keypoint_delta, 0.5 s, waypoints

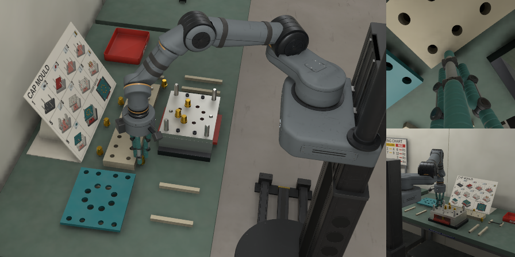R -124 1263 1164, 0 100 0, 7 0 100, 22. Base. Camera 1304, 3 70 72, 100 -4 0

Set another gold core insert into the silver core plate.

R501493499502500521499501479 B500500500
